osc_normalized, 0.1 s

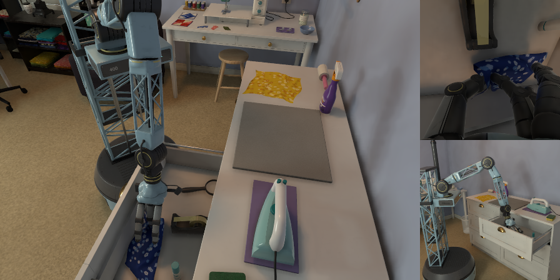R 734 -163 66, 23 -19 -95, 73 -61 30, 0, tips 0 -12 177, 30 94 176, 0 10 180, -30 95 176. Camera 1306 -297 978, -62 41 -68, 54 84 1

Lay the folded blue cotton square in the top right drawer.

[-0.040, 0.027, -0.040, -0.010, -0.008, 0.000, 1.00, 0.000, 0.000, 0.000, 0.000, 0.000, 0.000, 0.000, 0.000, 0.000, 0.000, 0.000, 0.000]
